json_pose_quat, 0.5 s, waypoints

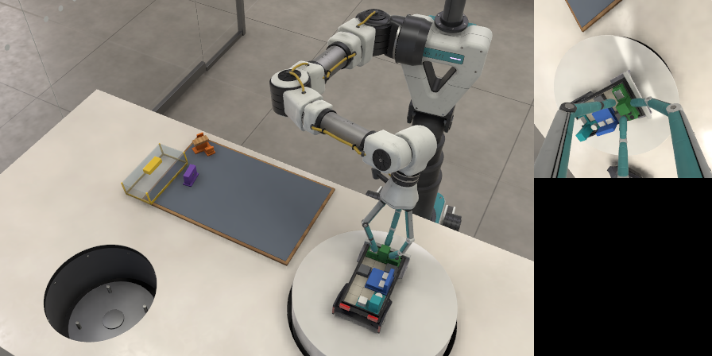R 620 10 151, 25 -3 -97, -43 89 -14, 33, tips 0 -23 199, 20 12 200, -20 12 200. Base. Camera 1506 116 1374, -61 -28 -75, -39 92 -3
{"arm": {"position": [0.620, 0.010, 0.151], "rotation": [0.118, -0.230, 0.965, -0.045], "gripper": 0.033, "thumb": [0.000, -0.023, 0.199], "index": [0.020, 0.012, 0.200], "middle": [-0.020, 0.012, 0.200]}, "base": [0.000, 0.000, 0.000]}

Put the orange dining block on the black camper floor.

{"arm": {"position": [0.600, -0.035, 0.175], "gripper": 0.038, "thumb": [0.000, -0.026, 0.199], "index": [0.022, 0.013, 0.200], "middle": [-0.022, 0.013, 0.200]}, "base": [0.000, -0.001, 0.000]}
